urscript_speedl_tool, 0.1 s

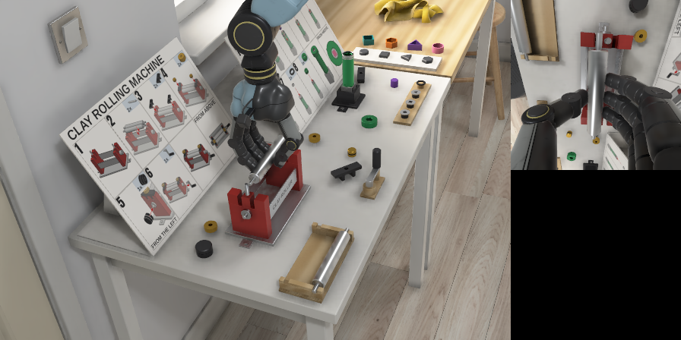R -46 772 1097, 0 100 0, -90 0 43, 18, tips 0 -22 175, 30 20 178, 0 20 178, -30 20 178. Base. Camera 917, -6 59 80, 100 9 0

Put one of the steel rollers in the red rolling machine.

speedl(in_tool([0.005, -0.016, 0.088, 0.00, 0.00, 0.00]), a=5)
rq_move(249)
set_thumb([0.000, 0.000, 0.000])
set_index([0.000, 0.000, 0.000])
set_middle([0.000, 0.000, 0.000])
set_ring([0.000, 0.000, 0.000])
set_base([0.000, 0.000, 0.00])
